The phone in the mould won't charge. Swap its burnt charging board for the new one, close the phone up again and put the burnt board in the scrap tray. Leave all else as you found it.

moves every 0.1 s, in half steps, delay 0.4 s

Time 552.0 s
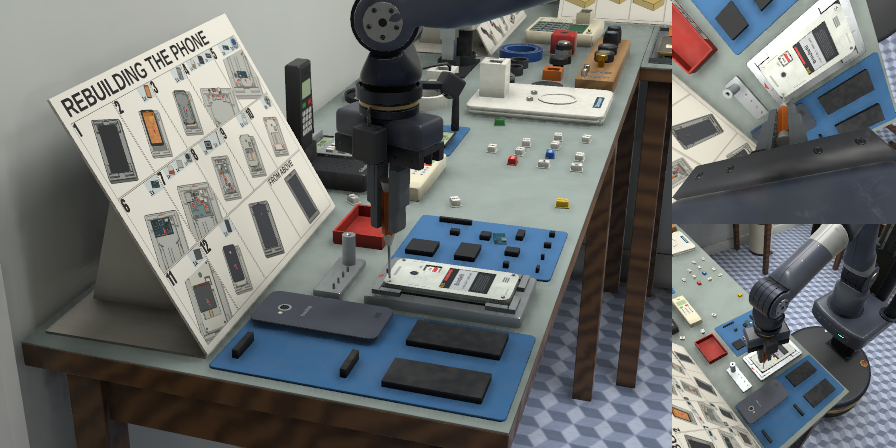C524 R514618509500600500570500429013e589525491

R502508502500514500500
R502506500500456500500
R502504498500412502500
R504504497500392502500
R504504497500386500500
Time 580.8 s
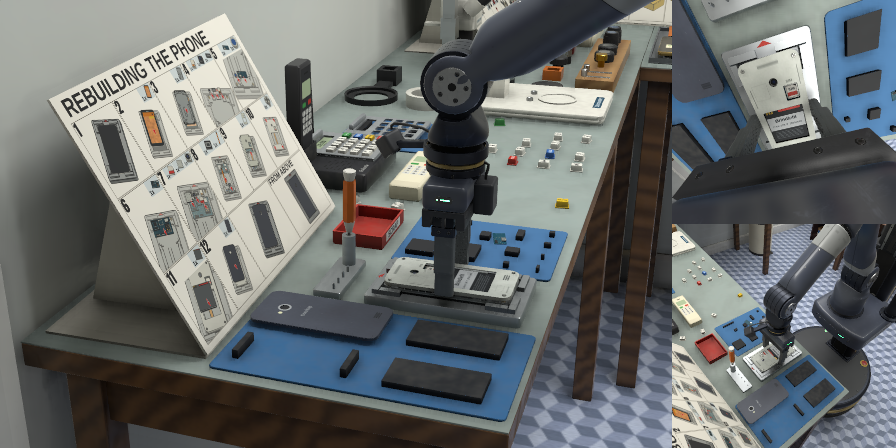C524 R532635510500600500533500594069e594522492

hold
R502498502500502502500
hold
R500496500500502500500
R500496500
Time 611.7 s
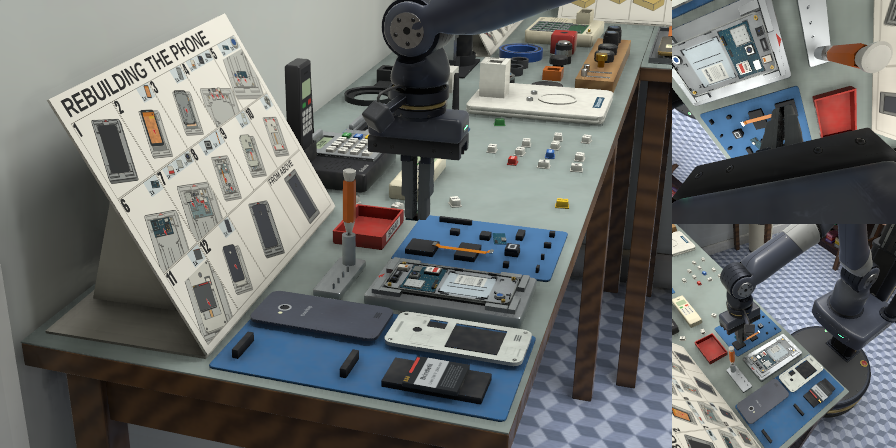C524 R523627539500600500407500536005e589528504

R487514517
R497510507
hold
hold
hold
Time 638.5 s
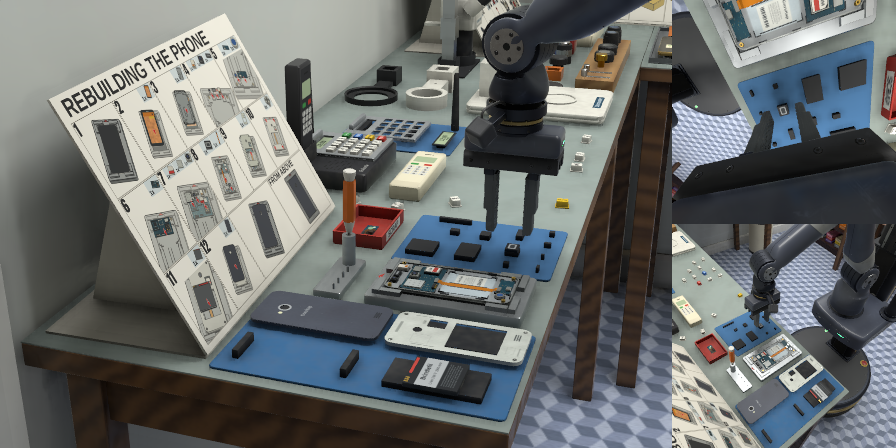C524 R553632536500600500407500536032e606518500

R500498500500500500500
hold
R502500500
R502504500
R502508500
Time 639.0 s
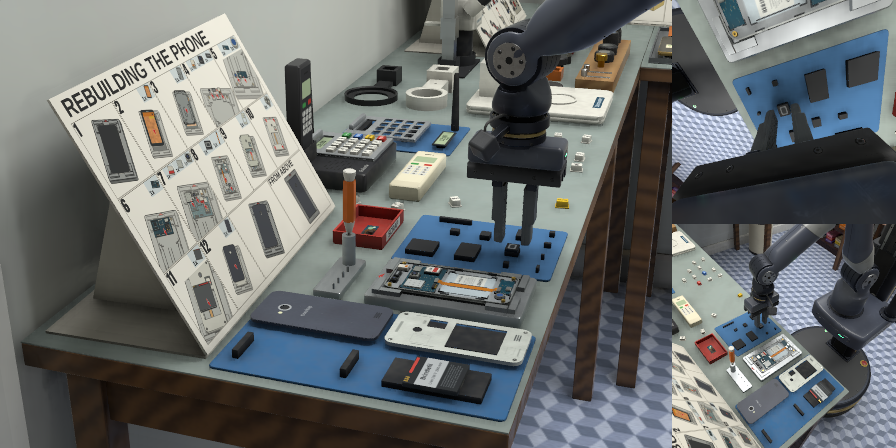C524 R554635537500600500407500536022e605519501

R502510500
R502508500
R500504500
R500502500
R500502500500500500494
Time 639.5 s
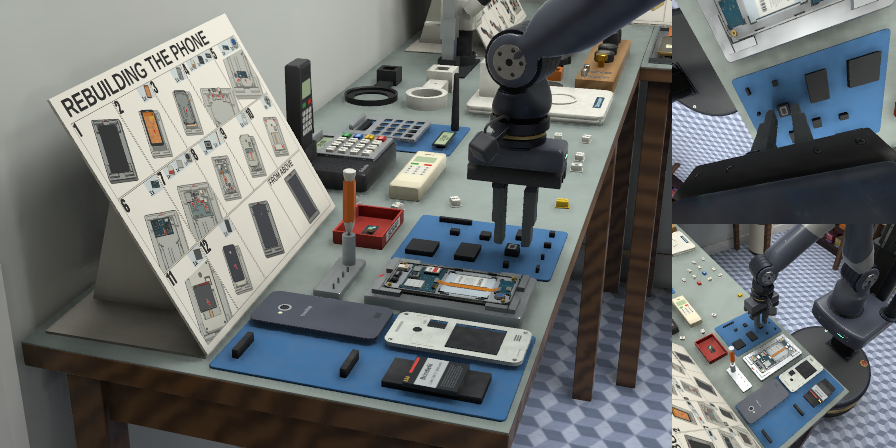C524 R554636537500600500407500536022e604519502

hold
hold
R502498500500500500494
hold
R502498500500500502494
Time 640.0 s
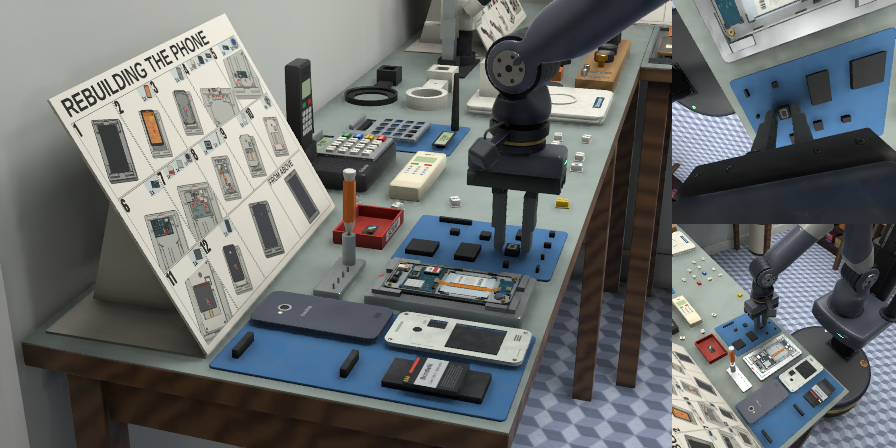C524 R554638537500600500407500536020e603520502

hold
R500500500500500500500
R500500500
hold
hold
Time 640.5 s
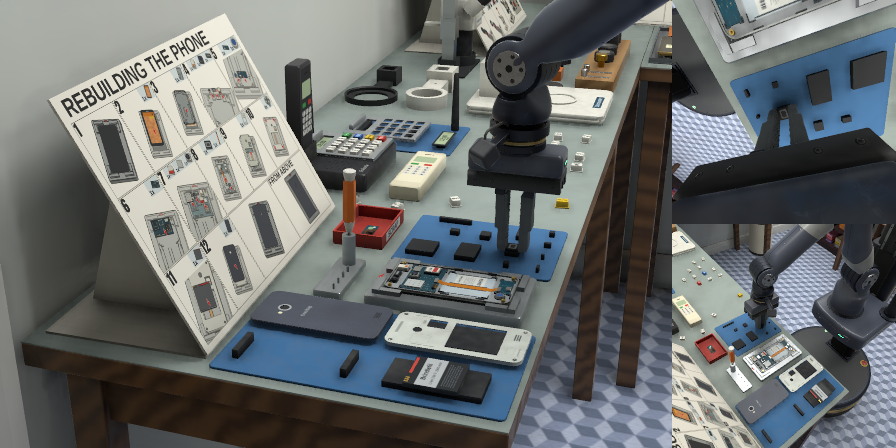C524 R554638537500600500407500536015e604520502

R501480496
R500462488
R491462465
R484476440
R482490420
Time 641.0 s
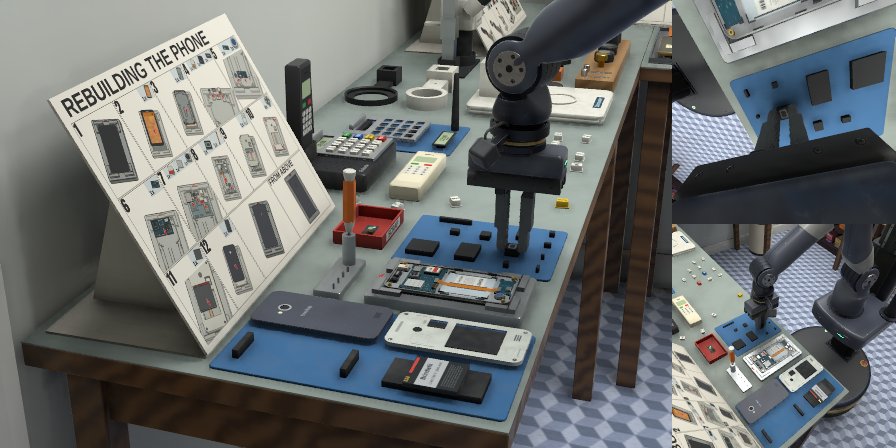C524 R554638537500600500407500536015e604520502

R483498412
R483500422
R485500434
R489510455
R495520474
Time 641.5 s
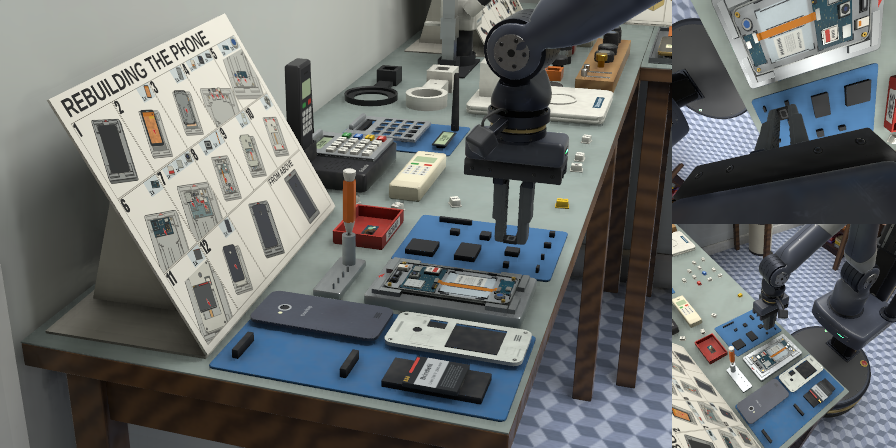C524 R551631525500600501407500536015e608516494

R498518490
R500510498
R500504502
R502502502
hold
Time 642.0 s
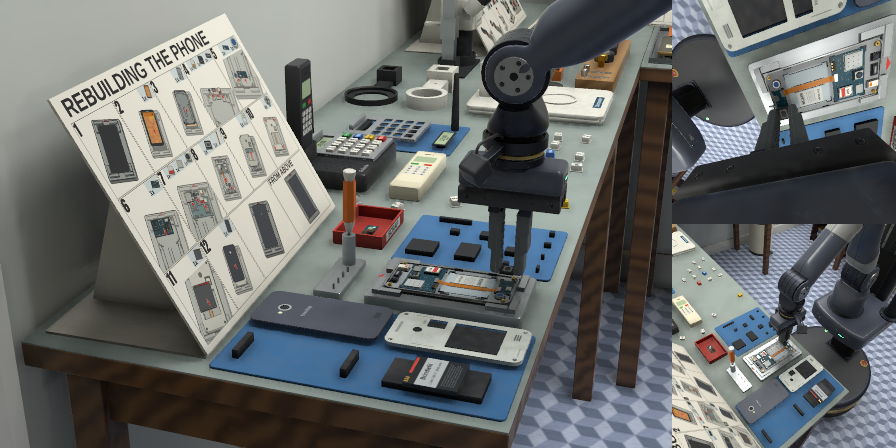C524 R548633509500600500407500536015e606516489

hold
hold
hold
R502502500
hold
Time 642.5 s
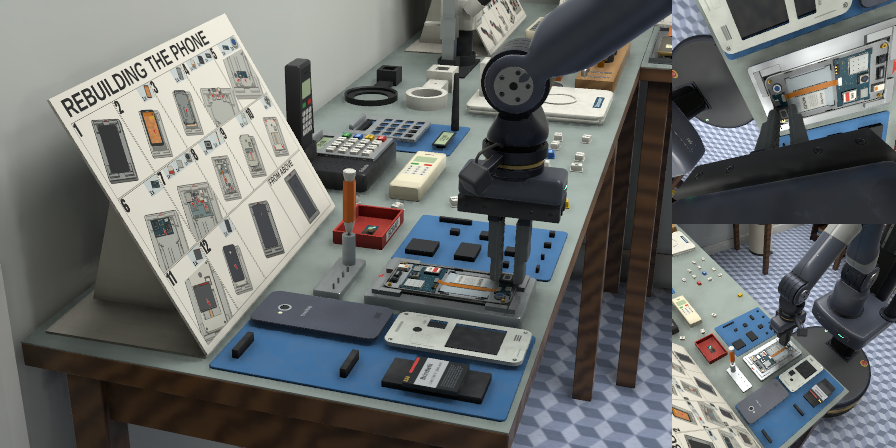C524 R548635509500600500407500536015e605517490

R502504502
R500502502
R500502500
R500500500
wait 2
R502500500500500500514
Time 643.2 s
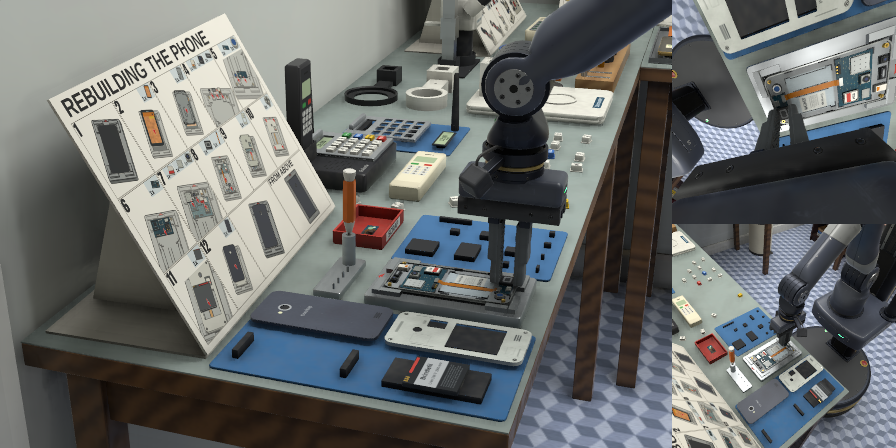C524 R548635509500600500407500536015e605517490

R502500500500500500505
hold
hold
R500498502
R500496502
R500492500
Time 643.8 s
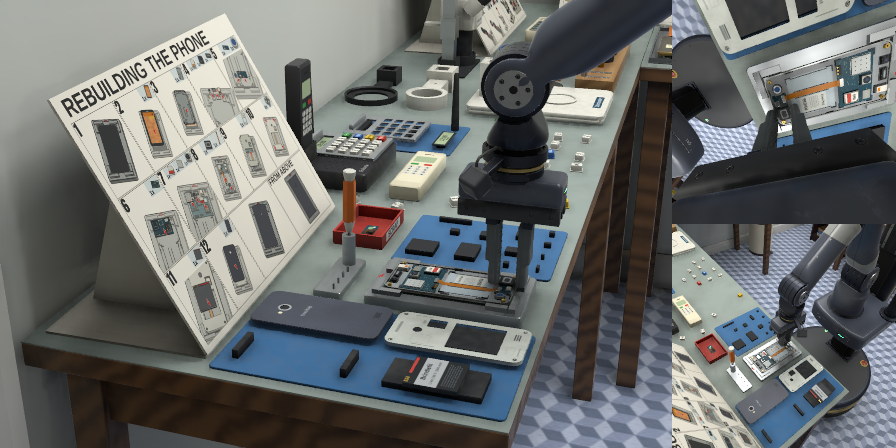C524 R548636509500600500407500536020e604517490

R502490500
R502490500
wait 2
R502500502500500500494
hold
R502500500500500500494
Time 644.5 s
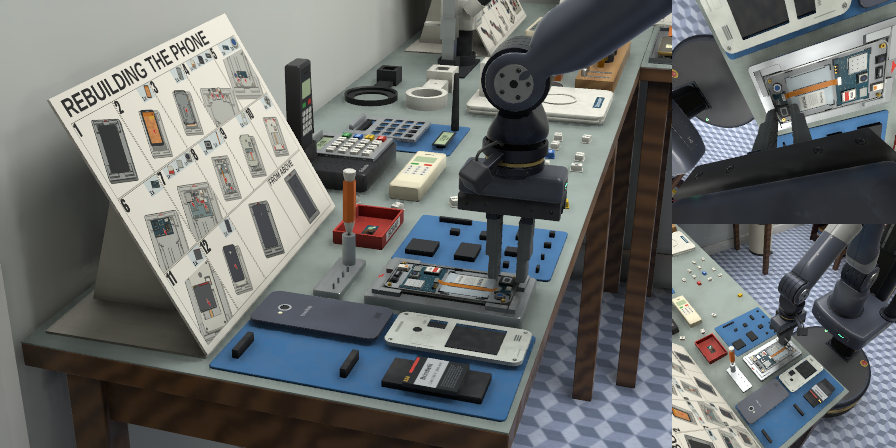C524 R548634509500600500407500536020e606516490

hold
hold
R500498502500500500495
hold
R500500500
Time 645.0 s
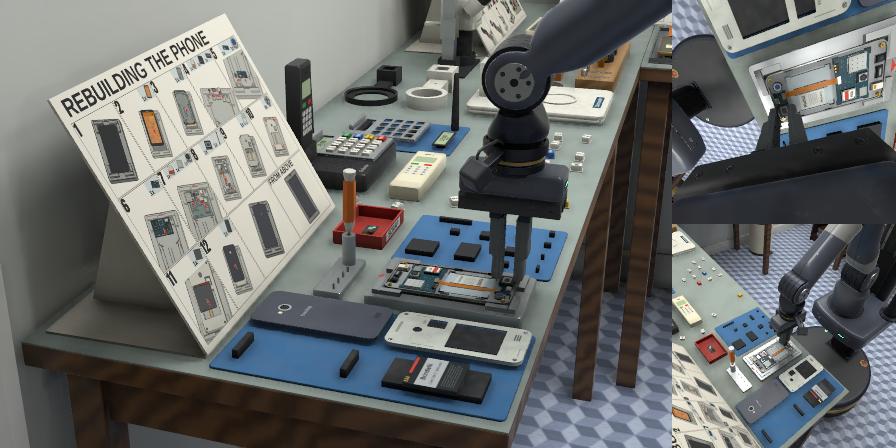C524 R548634509500600500407500536013e606516490

hold
hold
hold
R500500500500500500503
R500502502500500500503
R502504502500500500503
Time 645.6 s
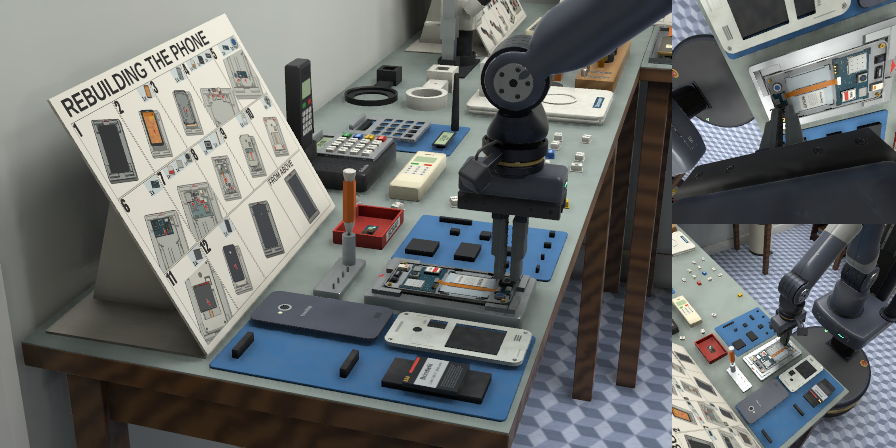C524 R548634509500600500407500536007e605517490

R502504500500500500497
R500506500
R500506500
R502506502
R502506502
hold
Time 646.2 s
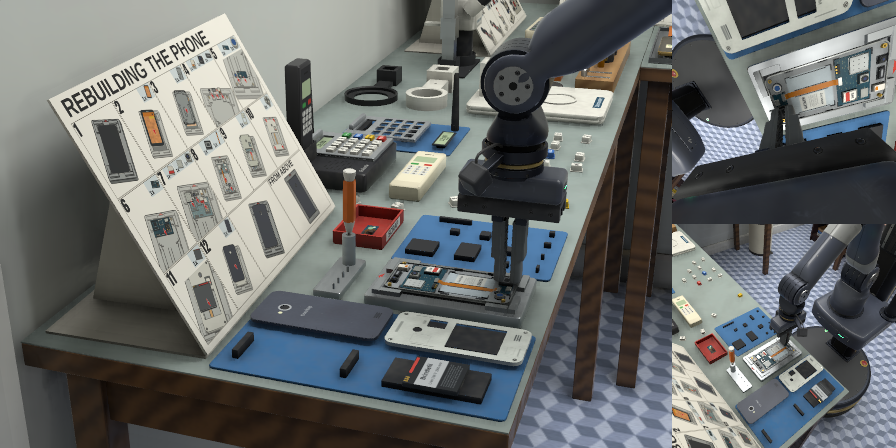C524 R548635509500600500407500536003e605517490

R502506502500500500500
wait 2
R497486495500506500504
R491468485500516500513
R476470460500540500500
R465486436500566500515
R456498423500578500500
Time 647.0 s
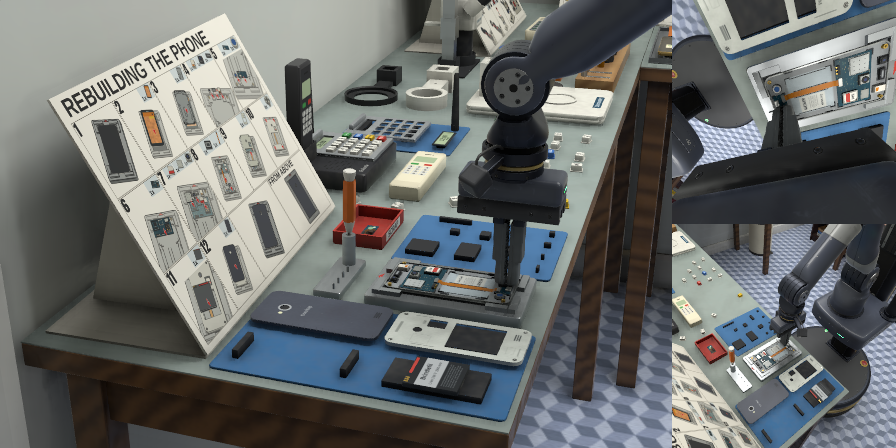C524 R548635509500600500407500536003e605517490

R458502423498580500513
R458502423498580500500
R458500421498580500513
R457500417500580500500
R457500419500580500511
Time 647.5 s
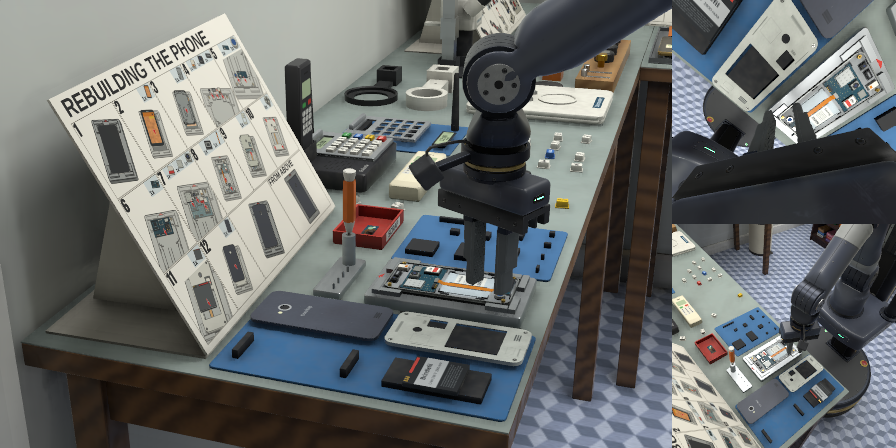C524 R539630494500600501437499578031e604517485

R459500425498578502500
R464502434498568502500
R477514454498548500500
R489524476498524500500
R496520493498510500500
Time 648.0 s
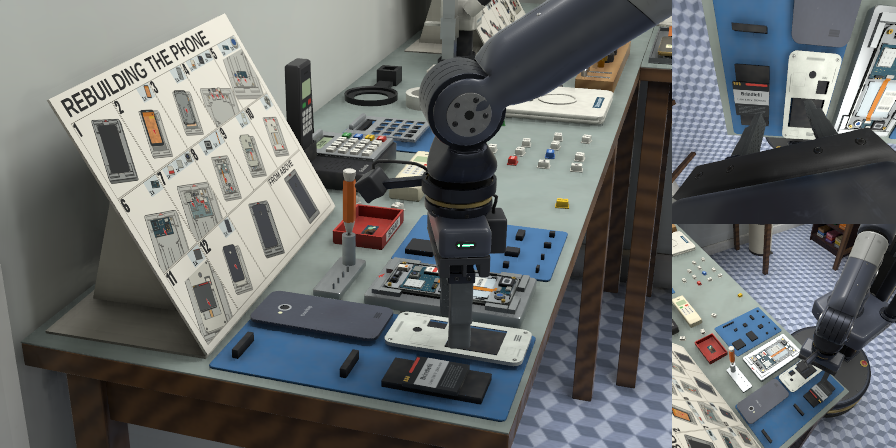C524 R527631472500600501506499600058e595520477

R502510498500502500505
hold
hold
R502498502498500500497
hold
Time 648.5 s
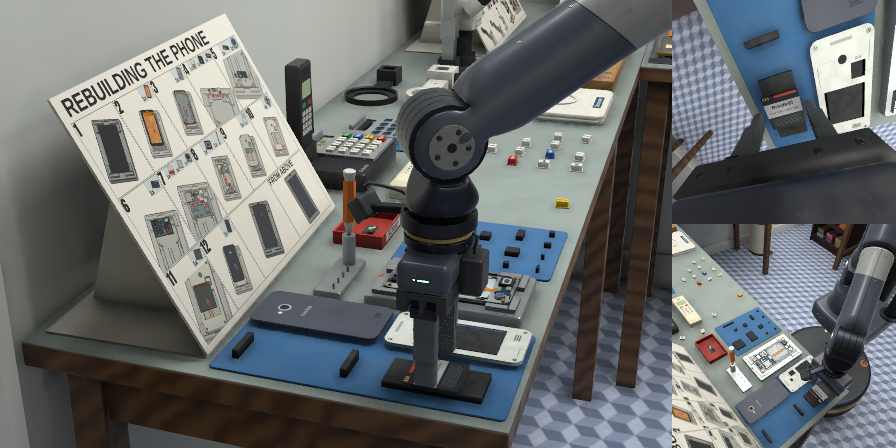C524 R523635463500600500537500593058e589524473

hold
R500500502
hold
hold
hold
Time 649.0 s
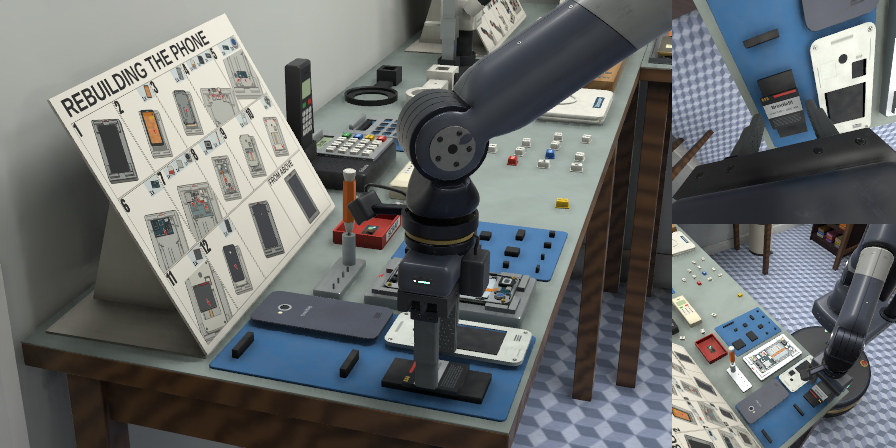C524 R523635463500600500536500593060e589524473

R504502499
R504506499
R502508500
R500506500
R502504502
R502502502
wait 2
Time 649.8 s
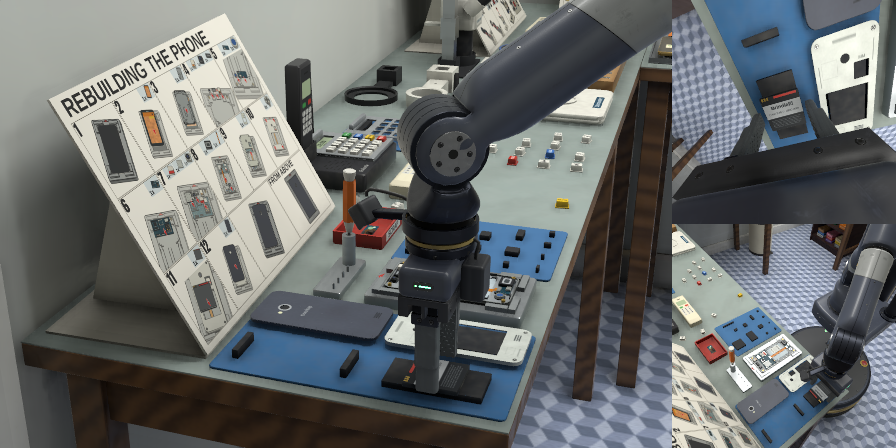C524 R523637463500600500536500593060e588525472

R500498502500500502494
hold
R502498500500500500494
R502500500500500500494
hold
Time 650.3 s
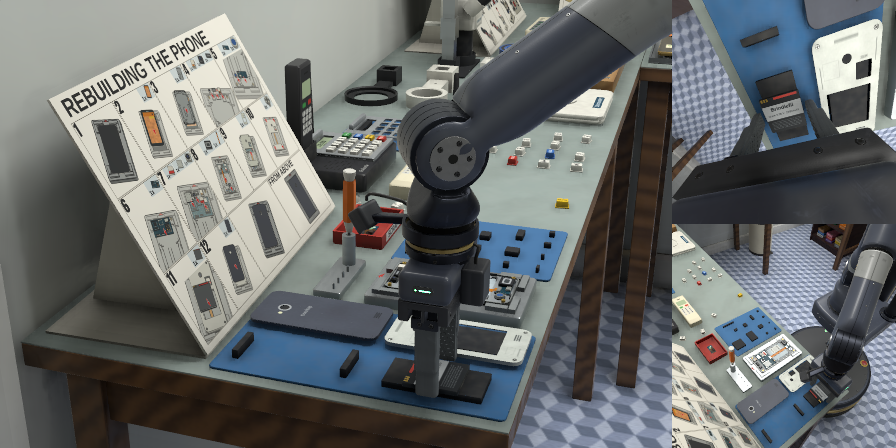C524 R523637463500600500536500593060e588525472

R502500502500500500494
R502500502500500500494
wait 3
R503480504
R504464511
R511464535
R522476561
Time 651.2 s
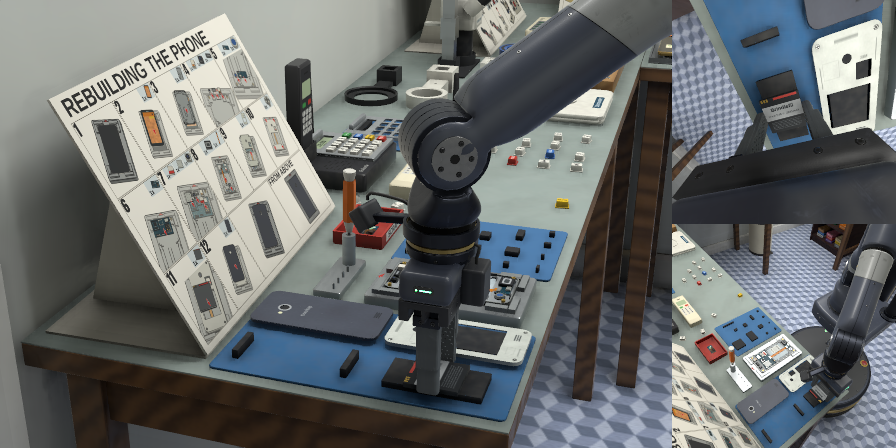C524 R523637463500600500536500593051e588525472

R528486580
R530494590
R530496592
R530496592
R528496592
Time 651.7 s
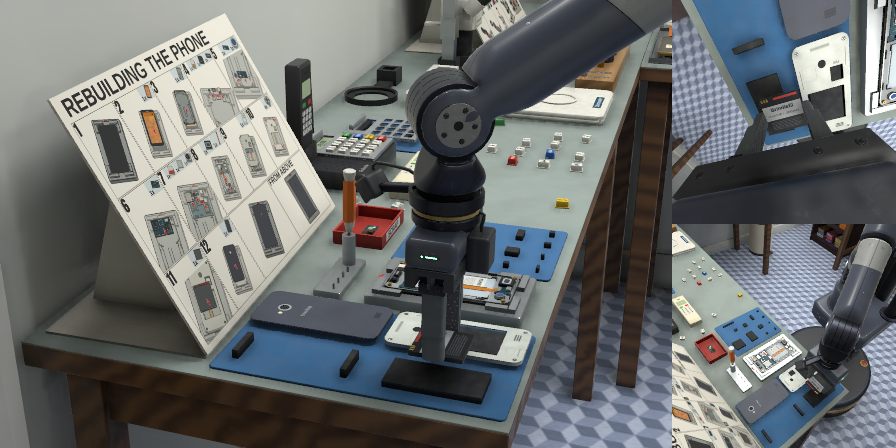C524 R525631470499600500536500593051e593522476

R525498587
R521500575
R516502560
R512510540
R508518521
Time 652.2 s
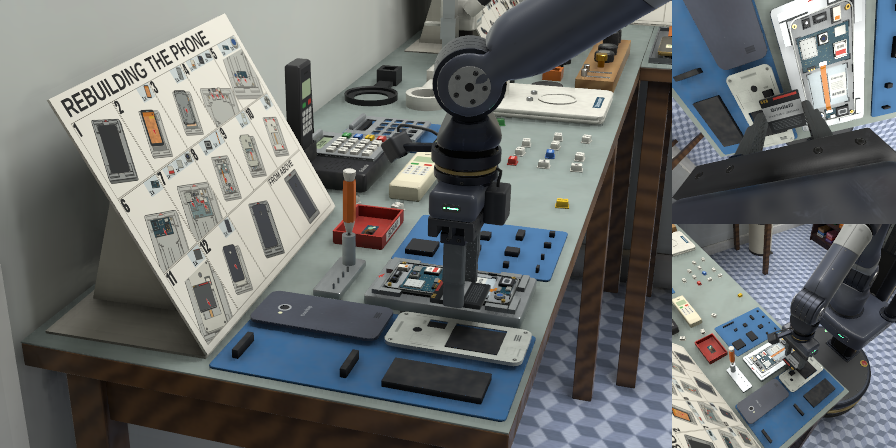C524 R533630494499600500536501593051e599519485

R504516507
R500510502
R500506500
R502502500
hold
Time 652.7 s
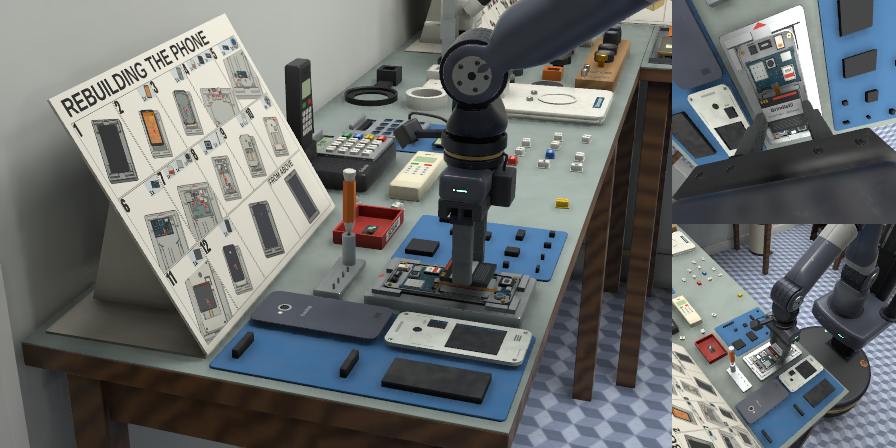C524 R537632508500600500536500593051e599519490

hold
R502500500
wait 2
R502502502
R500504502
R500502502
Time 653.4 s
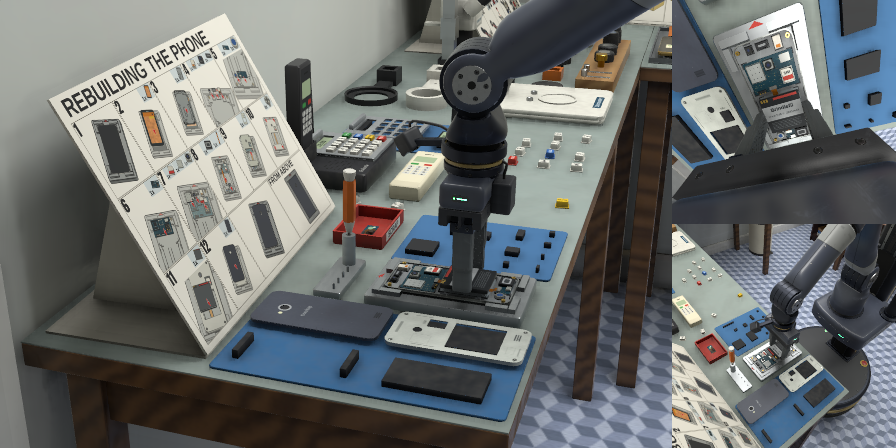C524 R537634509500600500536500593051e598520491

R500500502
hold
R500500500
hold
hold
hold
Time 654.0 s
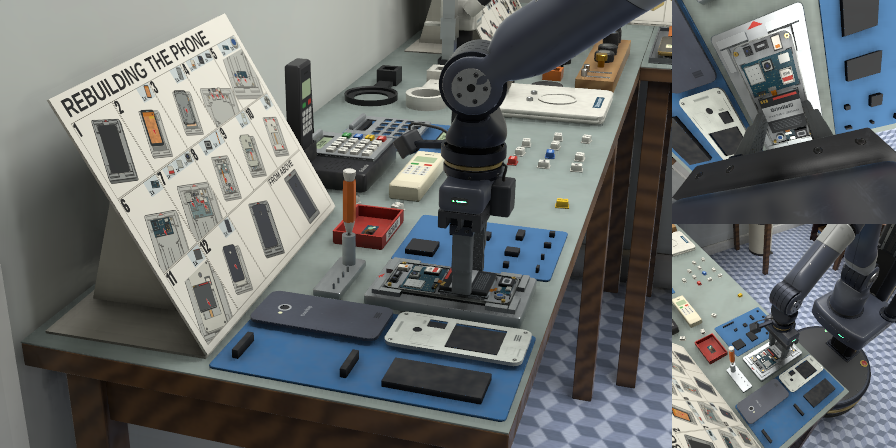C524 R537635509500600500536500593051e597520491

R502500502500500500514
R502500502500500500507
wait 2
R502498500
R502496500
R502492500
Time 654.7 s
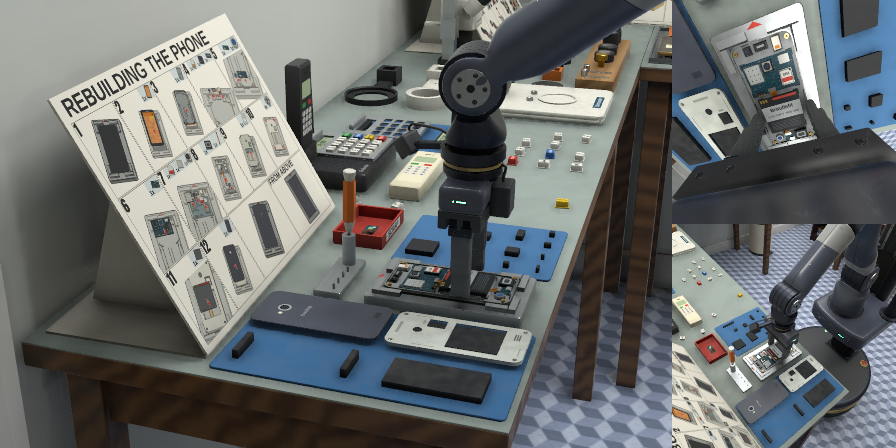C524 R537635509500600500536500593058e597520491

R502490500
R502490500
hold
hold
R500500502500500500494
hold
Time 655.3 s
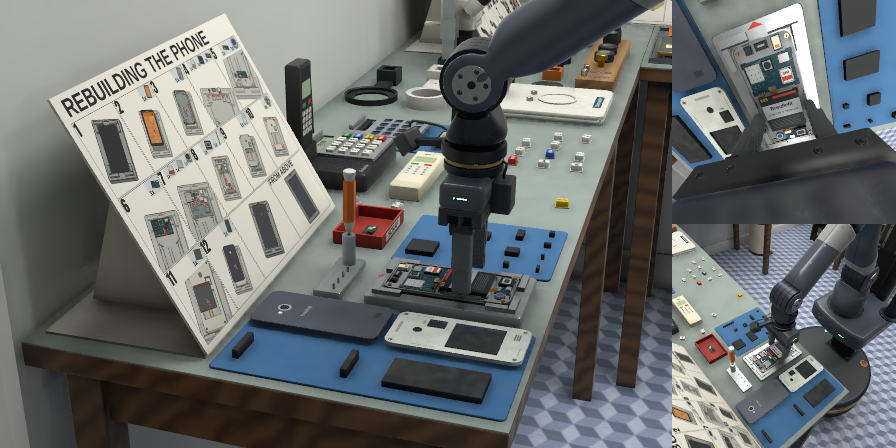C524 R537634509500600500536500593058e598520491

R502500500500500500494
R502498500500500500494
hold
R500498500500500500497
R500500500500500500494
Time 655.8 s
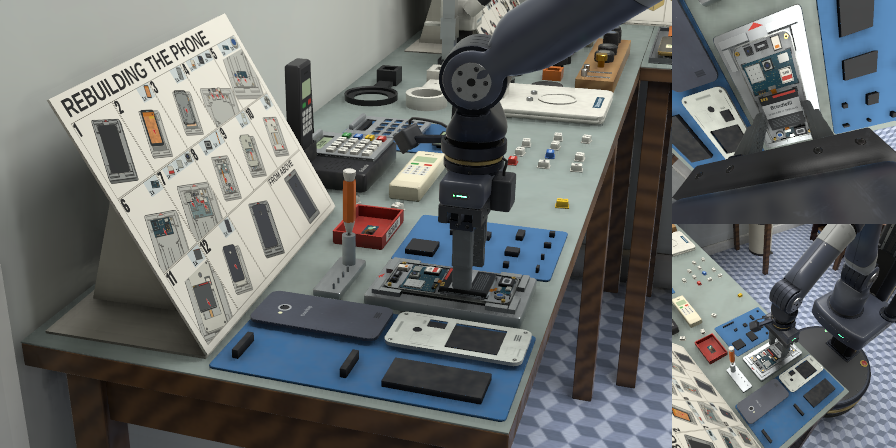C524 R537634509500600500536500593052e598520491

R502500500500500500494
R502500500500500500494
R502500500500500500494
R500500502500500500496
hold
